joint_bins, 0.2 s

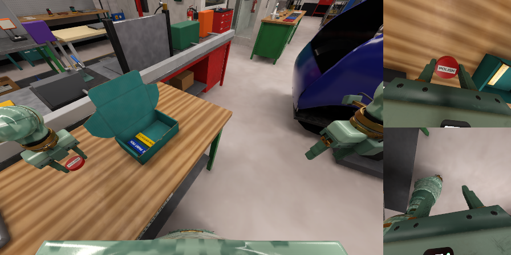R joints 99 89 -87 132 134 -117 83, 316 -382 232, 1 -1 -100, -1 -100 1, 70. L joints 67 88 -75 120 112 -95 119, 342 422 130, 0 0 -100, 84 -54 0, 53. Torso joints 386. Base. Head 0 48. Camera 128 0 561, 66 0 -75, 0 -100 0

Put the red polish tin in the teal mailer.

128 128 128 128 128 128 128 163 156 94 112 131 137 104 166 112 128 128 128 128 128 128
